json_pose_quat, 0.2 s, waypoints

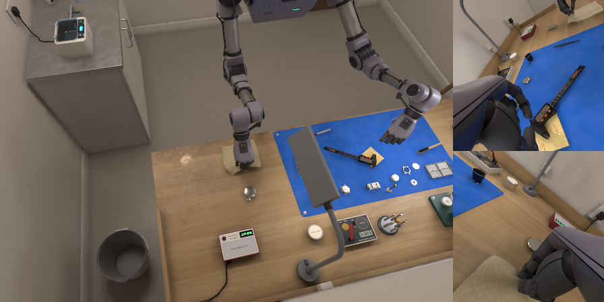R 567 -253 41, 4 1 -100, 100 -1 4, 0, tips 14 35 125, 21 49 125, 5 50 126, -11 47 122, -28 48 109. L 613 336 114, 1 -1 -100, -58 81 -2, 4, tips 15 -33 108, 22 -60 109, 5 -44 74, -11 -40 66, -27 -38 59. Base. Camera 1087 -490 1178, -46 13 -88, 23 97 2
{"right": {"position": [0.567, -0.253, 0.041], "rotation": [0.012, 0.710, 0.704, 0.018], "gripper": 0.000, "thumb": [0.014, 0.035, 0.125], "index": [0.021, 0.049, 0.125], "middle": [0.005, 0.050, 0.126], "ring": [-0.011, 0.047, 0.122], "little": [-0.028, 0.048, 0.109]}, "left": {"position": [0.613, 0.336, 0.114], "rotation": [0.001, -0.306, 0.952, -0.008], "gripper": 0.004, "thumb": [0.015, -0.033, 0.108], "index": [0.022, -0.060, 0.109], "middle": [0.005, -0.044, 0.074], "ring": [-0.011, -0.040, 0.066], "little": [-0.027, -0.038, 0.059]}, "base": [0.000, 0.000, 0.000]}

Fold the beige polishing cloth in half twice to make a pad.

{"right": {"position": [0.563, -0.253, 0.047], "rotation": [0.021, 0.710, 0.704, 0.025], "thumb": [0.017, 0.059, 0.116], "index": [0.020, 0.036, 0.119], "middle": [0.005, 0.043, 0.122]}, "left": {"middle": [0.005, -0.043, 0.073], "little": [-0.027, -0.038, 0.058]}}
